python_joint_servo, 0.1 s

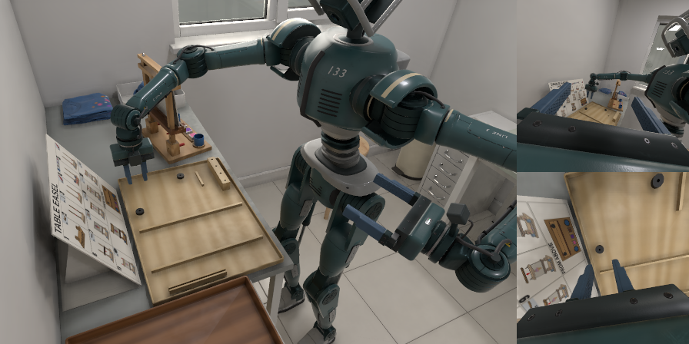R joints 79 30 -93 63 -95 79 -52, 576 -222 148, -1 0 -100, -100 8 1, 34. L joints 88 114 -100 108 8 78 -103, 301 380 443, 34 -93 14, -94 -35 0, 110. Torso joints 499. Base. Camera 750 706 876, -43 -66 -61, -86 51 6
right.servo_j([1.375, 0.528, -1.615, 1.103, -1.655, 1.375, -0.899])
right.gripper.move(0.034)
left.servo_j([1.536, 1.997, -1.741, 1.877, 0.137, 1.365, -1.804])
left.gripper.move(0.110)
torso.move(0.499)
base.move(0.000, 0.000, 0.000)

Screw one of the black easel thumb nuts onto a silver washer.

right.servo_j([1.297, 0.461, -1.626, 0.972, -1.676, 1.292, -0.954])
